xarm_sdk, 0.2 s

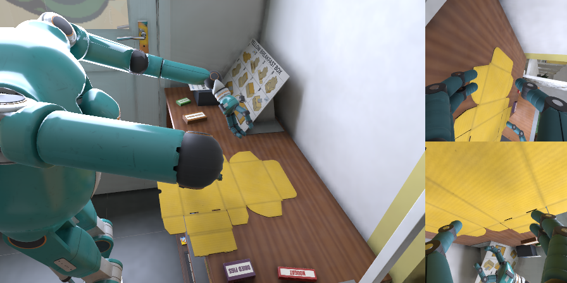R 428 -5 829, 33 47 -82, -82 57 -1, 110, tips 0 -64 145, 12 63 147, -12 63 147. L 637 179 848, 42 -73 -54, 19 -51 84, 60, tips 0 40 146, 12 -37 147, -12 -37 147. Base. Camera 241 -733 1533, 23 76 -61, 97 -22 8
right.set_servo_cartesian([427.8, -4.7, 828.6, -179.6, 34.9, -124.7])
right.set_gripper_position(741)
right.move_thumb(0.0, -64.1, 145.4)
right.move_index(11.5, 62.9, 146.9)
right.move_middle(-11.5, 62.8, 146.8)
left.set_servo_cartesian([637.3, 179.3, 848.2, 122.8, -4.3, 27.4])
left.set_gripper_position(405)
left.move_thumb(0.0, 39.7, 145.8)
left.move_index(11.5, -37.5, 146.5)
left.move_middle(-11.5, -37.5, 146.5)
base.move(0.0, 0.0, 0.0)

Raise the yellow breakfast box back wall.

right.set_servo_cartesian([427.7, -4.7, 828.4, -179.6, 34.9, -124.7])
right.set_gripper_position(746)
right.move_thumb(0.0, -64.0, 145.4)
right.move_index(11.5, 62.4, 146.5)
right.move_middle(-11.5, 62.6, 146.5)
left.set_servo_cartesian([637.3, 179.1, 848.2, 122.8, -4.3, 27.3])
left.move_thumb(0.0, 39.4, 145.8)
left.move_index(11.5, -37.8, 146.5)
left.move_middle(-11.5, -37.8, 146.5)
base.move(-0.6, -0.2, 0.0)
